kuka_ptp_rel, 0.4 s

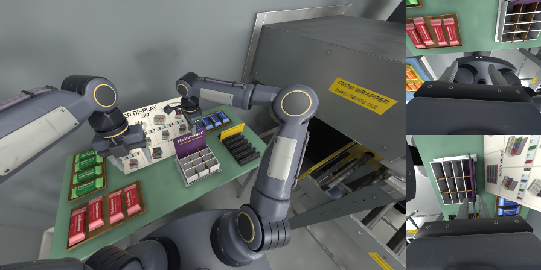R joints 8 37 49 84 -42 86 -54, 475 -91 1077, 0 1 -100, 98 19 1, 22. L joints -31 4 3 99 -11 94 37, 308 120 1165, -13 -2 -99, 3 -100 2, 73. Torso joints 522. Base. Camera 47 -21 1533, 64 -18 -75, -27 -96 0

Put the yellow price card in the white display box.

R: PTP_REL {A1 5.51, A2 -3.14, A3 0.05, A4 -2.23, A5 1.20, A6 2.06, A7 -7.72}
L: PTP_REL {A1 12.83, A2 6.84, A3 -9.43, A4 4.79, A5 1.67, A6 -4.56, A7 -15.67}
L: GRIP(56.6)
